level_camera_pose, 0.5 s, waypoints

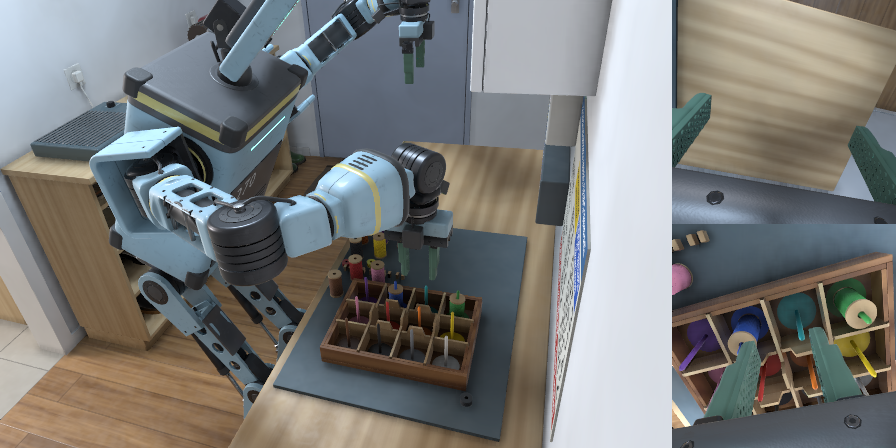R 93 634 792, 1 100 -1, 93 -1 -38, 40. L 152 442 1326, 0 100 0, 33 0 94, 110. Base. Camera 751, -5 55 83, 100 9 0
R523659448501600499593499462040 L538611582500600500533500594110 B500500500

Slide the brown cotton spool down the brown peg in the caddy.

R483665467500600500593499462040
